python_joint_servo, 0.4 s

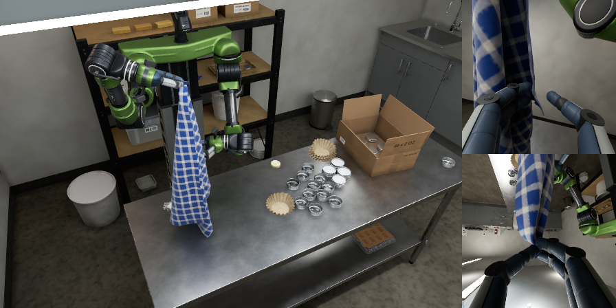R joints 20 96 59 74 -103 -138, 621 -202 737, -20 85 -48, -96 -27 -7, 0, tips 0 -8 144, 12 3 146, -12 4 147. L joints -16 30 103 98 -99 44, 538 -153 368, 21 -98 0, -98 -21 0, 23, tips 0 21 144, 12 -19 146, -12 -20 146. Torso joints 625. Camera 1586 -471 1241, -70 33 -63, 43 90 0
right.servo_j([0.353, 1.684, 1.031, 1.286, -1.805, -2.406])
right.gripper.move(0.000)
right.move_thumb(0.000, -0.008, 0.144)
right.move_index(0.012, 0.003, 0.146)
right.move_middle(-0.012, 0.004, 0.147)
left.servo_j([-0.285, 0.529, 1.802, 1.711, -1.720, 0.767])
left.gripper.move(0.023)
left.move_thumb(0.000, 0.021, 0.144)
left.move_index(0.012, -0.019, 0.146)
left.move_middle(-0.012, -0.020, 0.146)
torso.move(0.625)

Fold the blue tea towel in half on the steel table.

right.move_thumb(0.000, 0.004, 0.138)
right.move_index(0.012, -0.006, 0.141)
right.move_middle(-0.012, -0.008, 0.141)
left.servo_j([-0.295, 0.541, 1.782, 1.701, -1.713, 0.757])
left.gripper.move(0.018)
left.move_thumb(0.000, 0.019, 0.145)
left.move_index(0.012, -0.018, 0.146)
left.move_middle(-0.012, -0.018, 0.146)
